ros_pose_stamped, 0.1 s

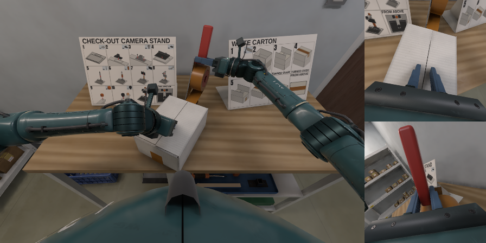R 692 -67 1076, 45 89 0, 84 -42 -34, 22. L 449 48 970, 60 -30 -74, -45 -89 0, 24. Base. Head 0 48. Camera 108 0 1358, 67 0 -74, 0 -100 0
right_pose: {position: {x: 0.6923, y: -0.0667, z: 1.0761}, orientation: {x: -0.658, y: -0.261, z: -0.528, w: 0.469}}
right_gripper: {position: 0.0219}
left_pose: {position: {x: 0.4487, y: 0.0477, z: 0.9698}, orientation: {x: 0.907, y: -0.216, z: 0.350, w: 0.084}}
left_gripper: {position: 0.0242}
base: {forward: 0.0000, left: 0.0000, turn_left: 0.000}
head: {pan: 0.002, tilt: 0.839}

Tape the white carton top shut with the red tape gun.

right_pose: {position: {x: 0.6924, y: -0.0674, z: 1.0763}, orientation: {x: -0.657, y: -0.260, z: -0.528, w: 0.471}}
right_gripper: {position: 0.0000}
left_pose: {position: {x: 0.4487, y: 0.0477, z: 0.9656}, orientation: {x: 0.909, y: -0.217, z: 0.346, w: 0.084}}
left_gripper: {position: 0.0240}
